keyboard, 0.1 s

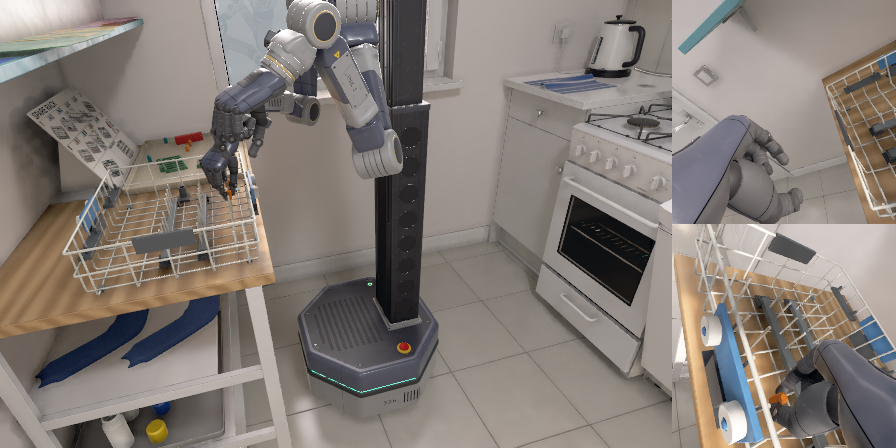R -303 442 957, 0 100 1, -51 1 -86, 1, tips 15 35 125, 16 58 126, 6 45 64, -10 43 57, -22 41 52. L -178 231 667, -17 98 -4, 86 17 49, 17, tips 15 -24 124, 15 -69 125, 6 -43 75, -10 -41 66, -21 -40 59. Base. Camera 1328, -3 50 87, 100 6 0

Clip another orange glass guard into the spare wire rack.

R> f1 w1 x1 thumb -1 -5 2 index -1 5 2 L> x1
